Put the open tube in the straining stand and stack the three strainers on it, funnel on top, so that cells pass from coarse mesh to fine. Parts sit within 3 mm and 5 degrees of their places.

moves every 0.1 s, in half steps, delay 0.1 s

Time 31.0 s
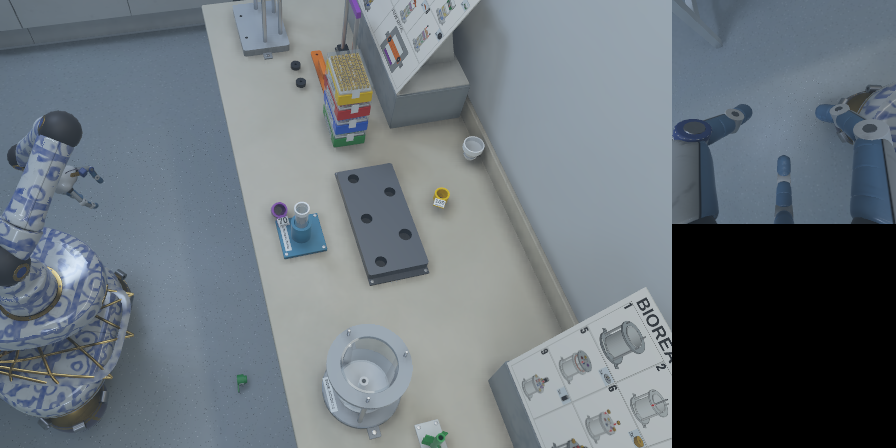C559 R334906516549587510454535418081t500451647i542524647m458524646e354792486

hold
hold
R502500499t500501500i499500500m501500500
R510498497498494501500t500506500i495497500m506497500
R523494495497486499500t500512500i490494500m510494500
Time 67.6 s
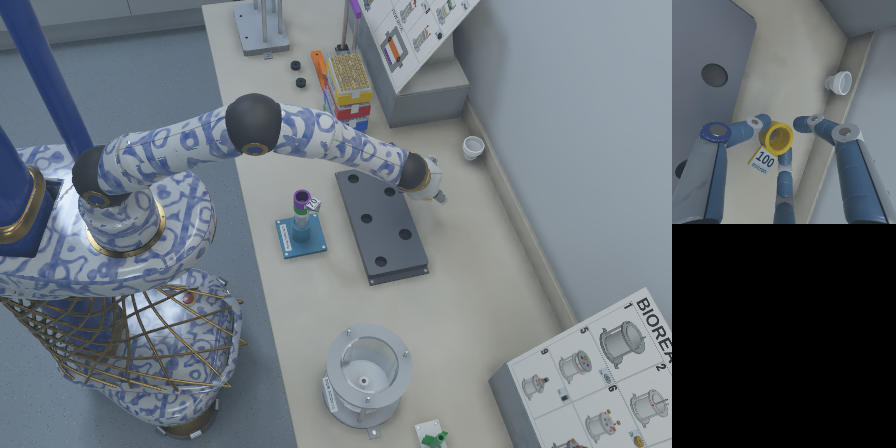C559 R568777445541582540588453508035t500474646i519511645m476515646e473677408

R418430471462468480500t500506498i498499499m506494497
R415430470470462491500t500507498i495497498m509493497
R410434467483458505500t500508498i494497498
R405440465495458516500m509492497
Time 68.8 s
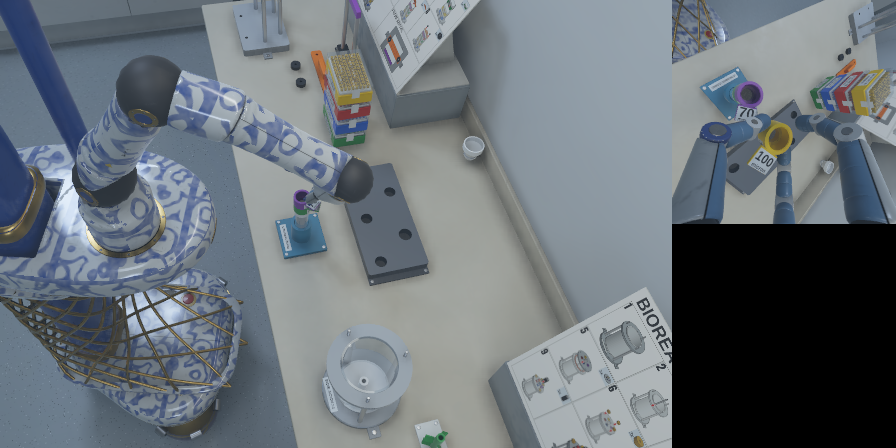C559 R508748424484579560571466562037t500474647i521512645m475515647e447658395

R481500493t500506498i495497498m508494497
R493502498501498504500t500507497i494496497m510493496
Rt500508498i495497498
Rt500507498m507492497
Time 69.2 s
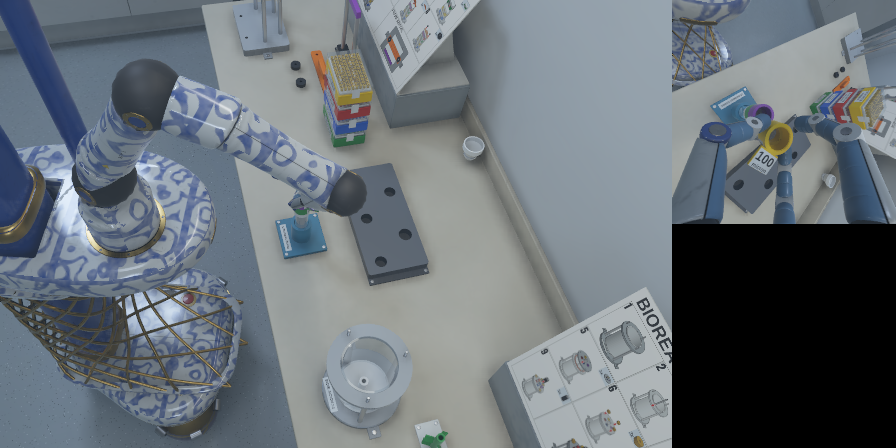C559 R504748422480577561570468564031t500475646i516509643m478516646e447658394

Ri500500501m505492497
Rt500505498i502501501m503492498
Rt500504499i503502502m502493499
Rt500503499i504503501m501494499
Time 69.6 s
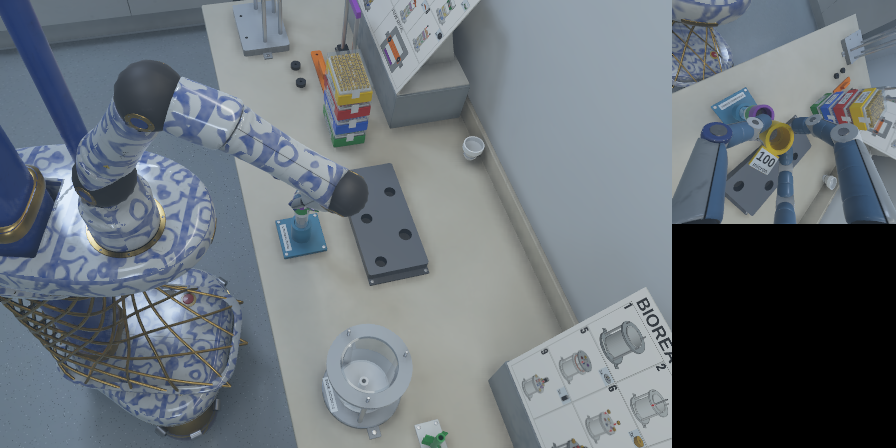C559 R504748422480577561570468564032t500475647i517510644m477515646e447658394

Rt500502500i504503502m501496500
R496502501498496501500i504502501m501497499
R493506504497490499500t500502499
R486512509493482498500t500502499m502498499
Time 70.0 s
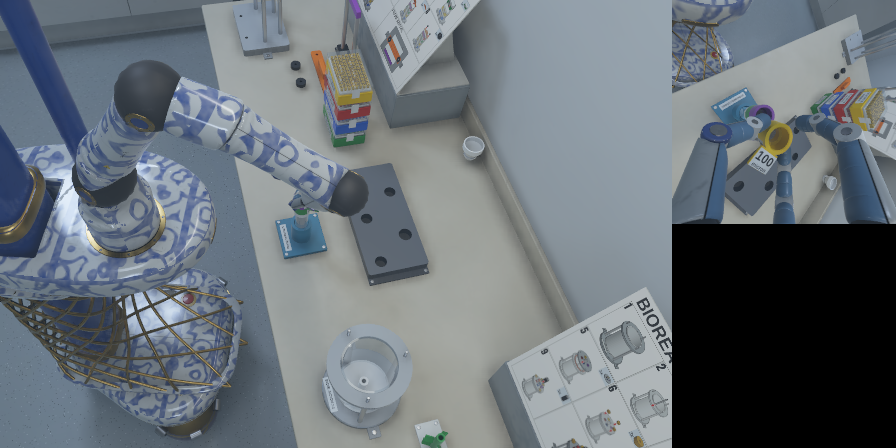C559 R504748423478577560569469565037t500474647i521512646m475515647e447658394

R481518512491476499500i501501500
R483518512491476499500t500503499i499500500m504497499
R488516508494482500500t500505499i497498499m506495498
R493516504497490499500t500506498i496497498m507494497
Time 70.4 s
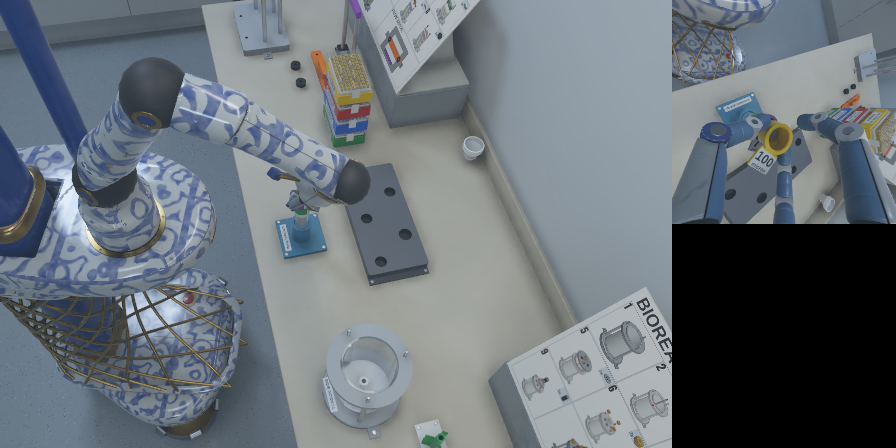C559 R500752425470580552557472577037t500474647i522513646m475515647e449659396

R496518501t500504499i497498499m505496498
R498518501t500501499i501501500m501498499
R500516500t500499500i503502501m498500500
R500510500t500498500i504503501
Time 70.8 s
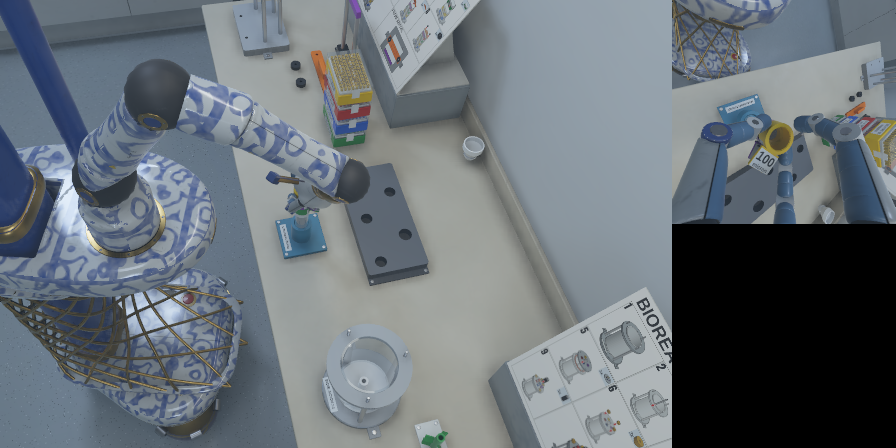C559 R499756425469581550555472579035t500474647i519511645m476516646e450660396

R500504500t500497500i504503501m497501500
Rt500497500i504502501m497501500
Rt500493500i506503501m495502500
Rt500489500i511506501m491505500
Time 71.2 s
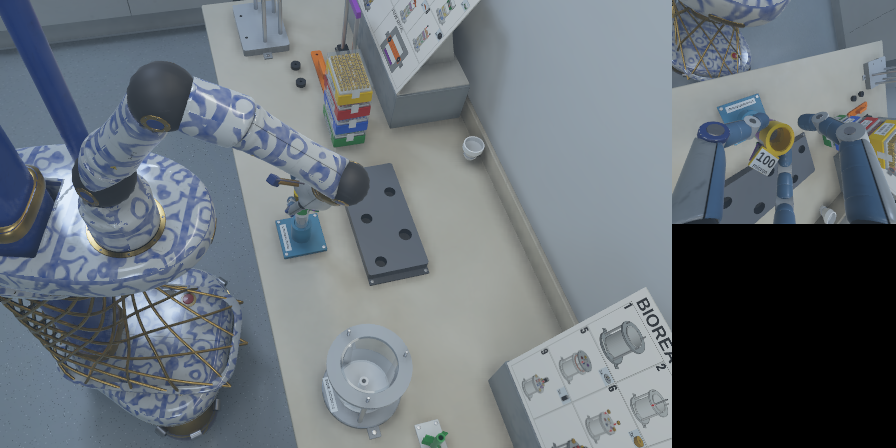C559 R499757425469581550555472579043t500471647i524514646m473517646e451660396

Rm492504500
Rt500494500m495502500
hold
R499498498
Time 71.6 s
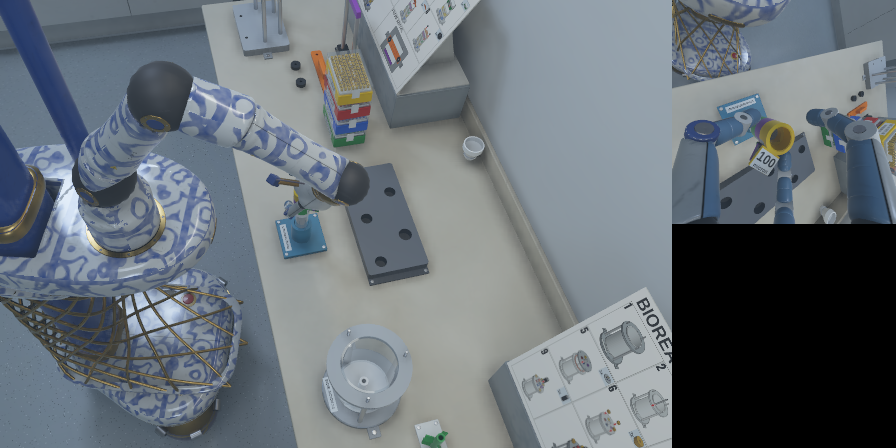C559 R499757425469581550555472579063t500461647i533519647m465520646e451660396

R503488495
R506474494498500501500
R515452493494506494500
R524436497491512484500
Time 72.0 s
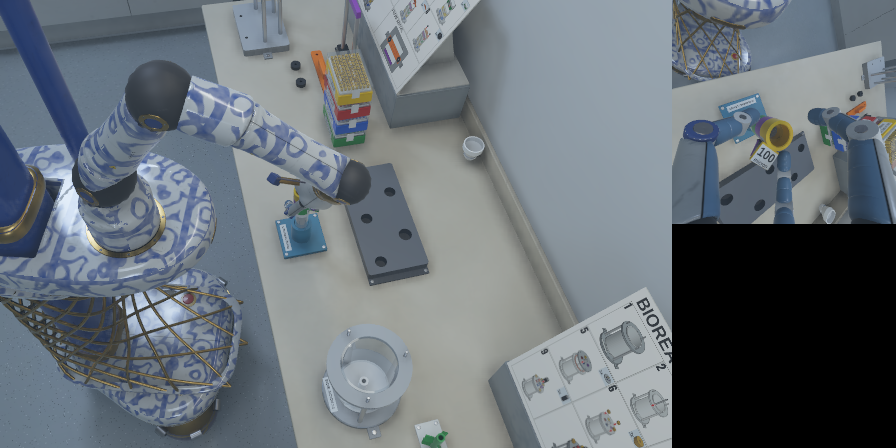C559 R501753424470582549555472579063t500460647i534520647m465520646e448658397

R534442508485524471500
R547458523479534460500
R557480537480542456500
R565498547484548457500t500497500i503501500m498501500
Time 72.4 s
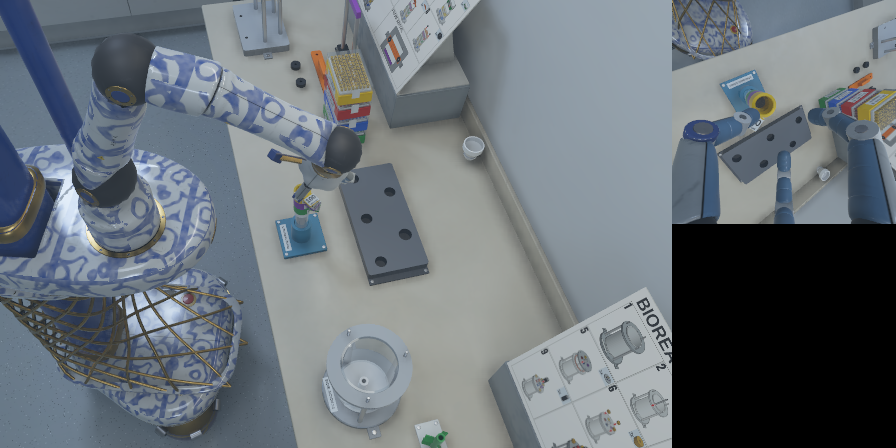C559 R512742428505591540565467568063t500460647i534520647m465520646e434651405

R575514552493550464500t500494500i506503500m495503500
R580522557501550470500i505503500
R584530560508548479500
R584534560512546486500
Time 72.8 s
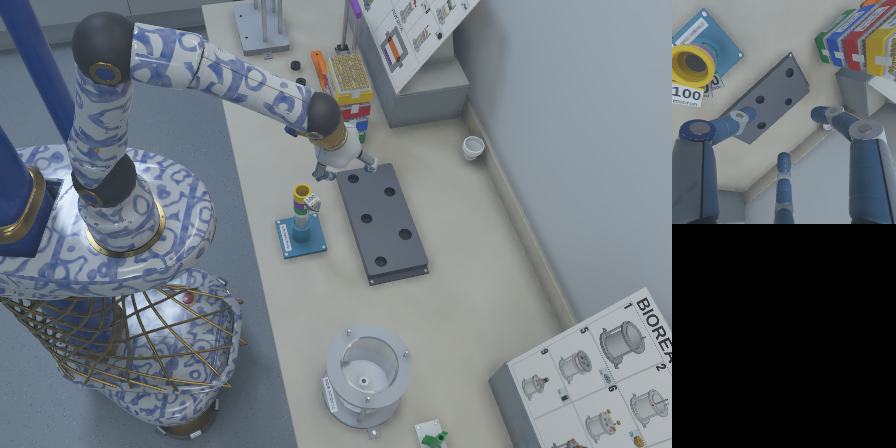C559 R530746439536588531577453543074t500455647i539522647m461523646e436652409

R584538562516544491500
R586540561520542492500
R586540561523542493500
R587540559524540497500
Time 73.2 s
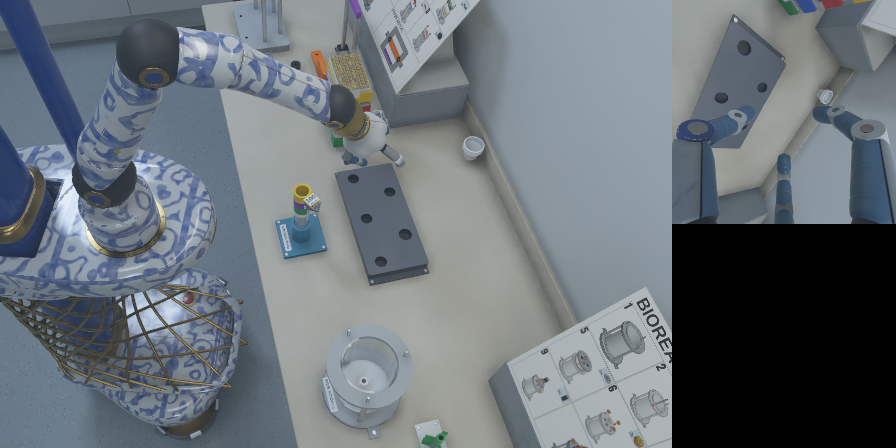C559 R546753450548583529583447514075t500455647i539522647m460523646e451658415

R587542559527538498500
R587542557529538497500
R585542557530538495500
R585542557532536494500
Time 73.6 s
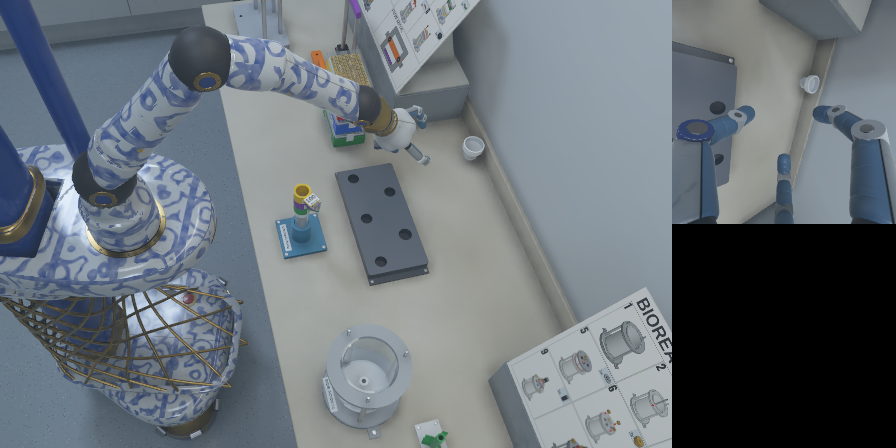C559 R565762463557577530582447480075t500455647i539523647m460523646e466670424

R585542557533536492500
R585542557536534487500
R582542556538532480500
R581540550540530475500
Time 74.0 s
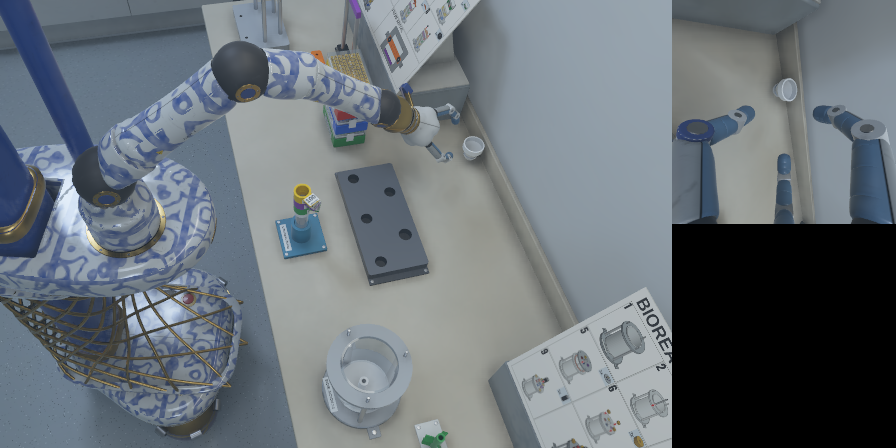C559 R584770475569565531570451448075t500455647i539523647m461523646e478686429

R572538544534522475500
R564536537526516477500
R548532525516510485500
R529524514
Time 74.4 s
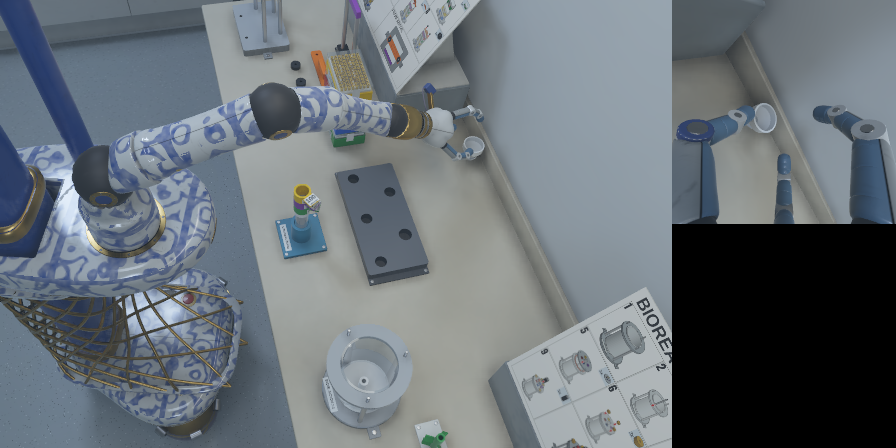C559 R599777483583546531552455428075t500455647i539523647m461523646e488706427

R513514507
R503508503
hold
R500502500
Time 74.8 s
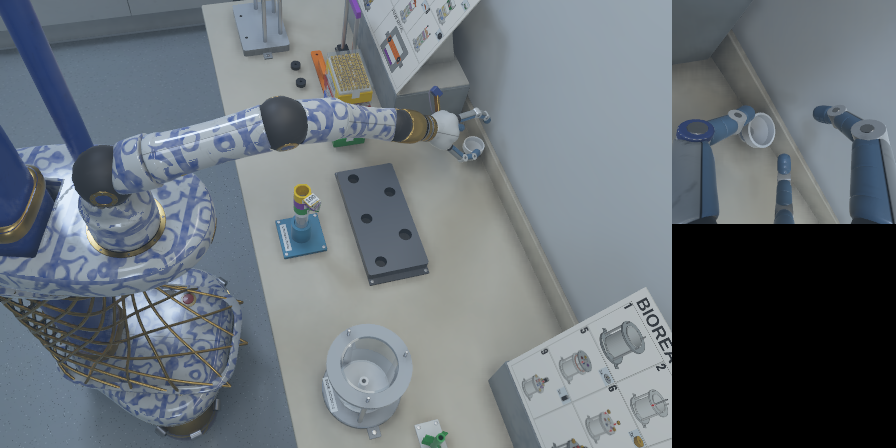C559 R601779485584544531551455427075t500455647i539523647m461523646e489709428

hold
hold
hold
R505510503
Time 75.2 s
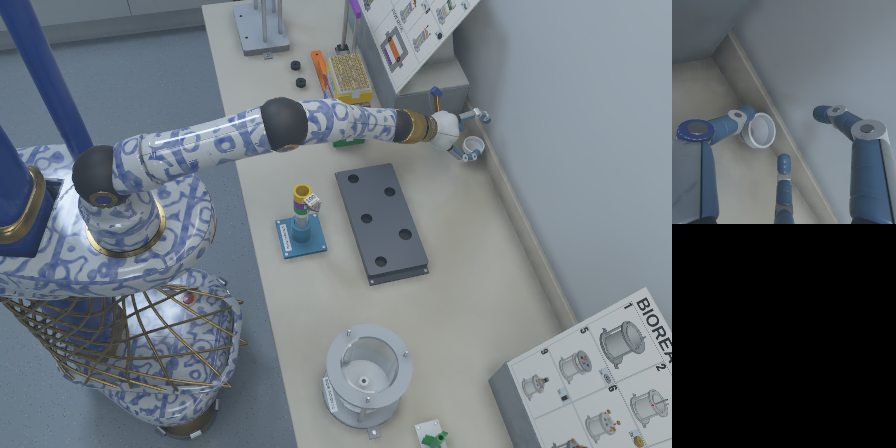C559 R601780485584544531551455427075t500455647i539523647m461523646e489710427

R509520503
R514528506
R517530507t500503500i498499500m502499500
R515528508t500505500i493496500m507496500
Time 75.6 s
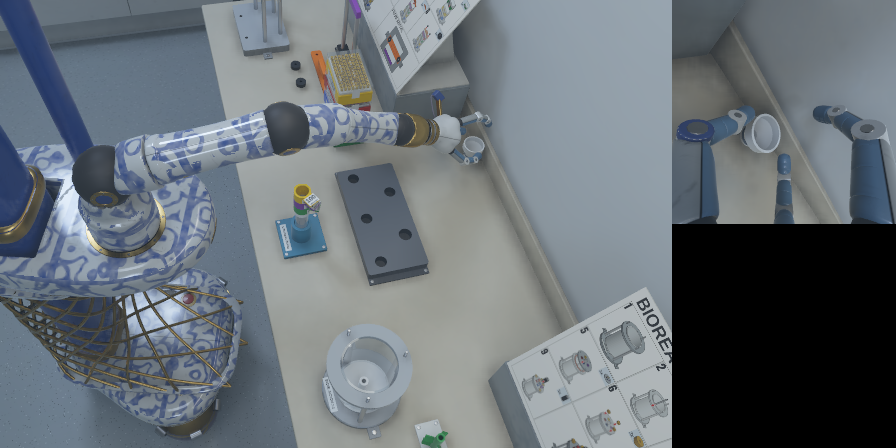C559 R604785486584544531551455427075t500455647i539523647m461523646e490716430

R512522505t500505500i496498500m509495500
R506512500t500505500i496498500m504497500
Rt500506500i496498500m504497500
Rt500502500i498499500m502499500
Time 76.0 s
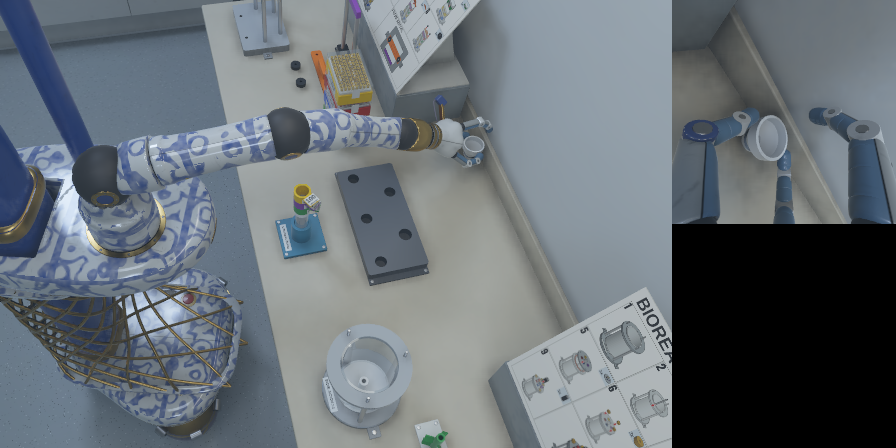C559 R606788486584544531551455427060t500462647i533519647m467519647e491721431

Rt500505499i494496499m507496499
Rt500507498i491494497m511493497
Ri491495497
R498498501t500510498i492496498m510492497
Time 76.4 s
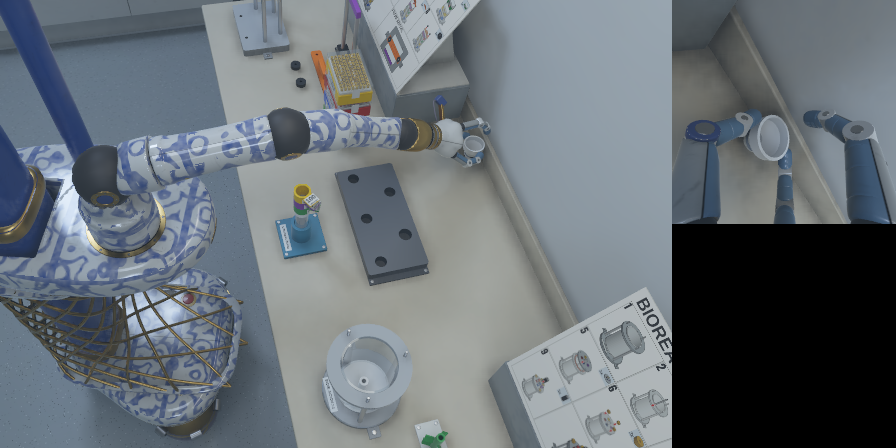C559 R606788486584544531551455427051t500463647i526515644m472519646e491721431

R492492494t500509498m507491497
R479482488501502502500t500507498i499500500m505491498
R460466473501506504500t500505499i503501501m502491499
R439456460500512508500t500504499i505503502m501492499
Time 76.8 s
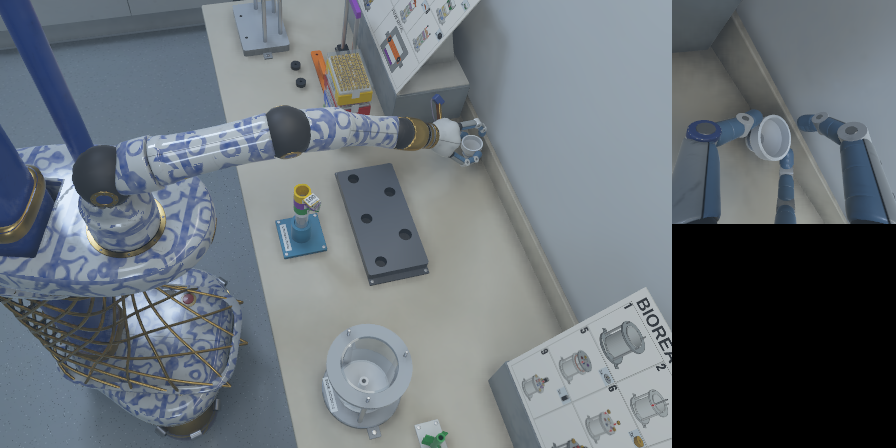C559 R601785484584545530550456426049t500463646i523513644m472520646e490712427

R426448450500518513500t500503500i505503502m501494500
R416446446499524517500i504502501m501495499
R415446443497532518500t500503499m502496499
R416444445497538518500t500503499i502501500e426396531
